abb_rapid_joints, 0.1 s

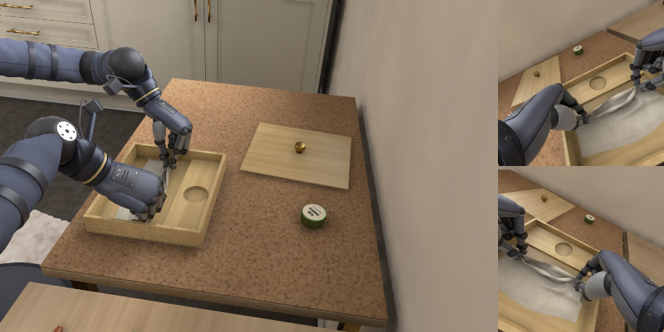R joints 91 50 -87 125 53 -79 98, 535 -133 34, 7 26 -96, 97 -25 0, 0, tips 16 40 123, 16 55 124, 7 45 63, -10 42 56, -22 42 52. L joints 68 28 -59 105 55 -78 54, 574 6 34, -9 -26 -96, -95 31 0, 0, tips 15 -37 126, 17 -52 126, 6 -45 64, -10 -43 57, -22 -41 52. Torso joints 505. Base. Camera 619 -695 557, 14 78 -61, 99 -14 5
T_ROB_R: MoveAbsJ [90.8,50.3,-87.4,125.5,53.4,-78.8,98.1], vmax, fine, tool0;
T_ROB_R: g_MoveTo 0.0;
T_ROB_R: Set_thumb [15.7,40.2,122.6];
T_ROB_R: Set_index [16.3,55.3,124.1];
T_ROB_R: Set_middle [6.7,44.7,63.4];
T_ROB_R: Set_ring [-10.1,42.3,56.4];
T_ROB_R: Set_little [-21.8,41.8,51.6];
T_ROB_L: MoveAbsJ [68.1,27.7,-58.9,105.0,54.7,-78.2,53.7], vmax, fine, tool0;
T_ROB_L: g_MoveTo 0.0;
T_ROB_L: Set_thumb [15.3,-37.4,126.1];
T_ROB_L: Set_index [16.7,-51.5,125.6];
T_ROB_L: Set_middle [6.5,-44.6,63.8];
T_ROB_L: Set_ring [-10.3,-42.8,57.0];
T_ROB_L: Set_little [-22.0,-41.5,51.6];
Set_torso [505.4];
Set_base [0.0,0.0,0.0];

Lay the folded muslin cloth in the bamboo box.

T_ROB_R: MoveAbsJ [90.7,50.2,-87.4,125.3,53.3,-78.7,98.1], vmax, fine, tool0;
T_ROB_R: g_MoveTo 7.3;
T_ROB_R: Set_thumb [15.2,29.1,124.5];
T_ROB_R: Set_index [15.3,64.3,125.1];
T_ROB_R: Set_middle [6.2,43.7,71.5];
T_ROB_R: Set_ring [-10.0,40.7,62.0];
T_ROB_R: Set_little [-21.8,40.7,55.8];
T_ROB_L: MoveAbsJ [68.0,27.7,-58.9,105.0,54.7,-78.1,53.7], vmax, fine, tool0;
T_ROB_L: g_MoveTo 3.8;
T_ROB_L: Set_thumb [15.2,-30.8,124.1];
T_ROB_L: Set_index [15.2,-64.0,126.0];
T_ROB_L: Set_middle [6.5,-45.0,70.5];
T_ROB_L: Set_ring [-10.3,-41.8,61.1];
T_ROB_L: Set_little [-21.0,-40.0,55.1];
